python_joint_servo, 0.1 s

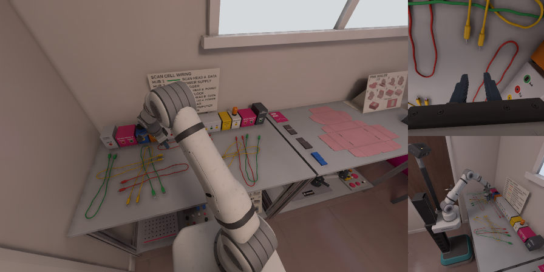R joints -27 43 89 -18 50 104, 618 221 87, 9 -22 -97, 91 41 -1, 28. Torso joints 572. Base. Camera 4 132 727, 70 -16 -70, -22 -97 0
arm.servo_j([-0.467, 0.758, 1.554, -0.320, 0.871, 1.822])
arm.gripper.move(0.028)
torso.move(0.572)
base.move(0.000, 0.000, 0.000)

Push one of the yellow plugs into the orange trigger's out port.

arm.servo_j([-0.549, 0.842, 1.443, -0.375, 0.986, 2.084])
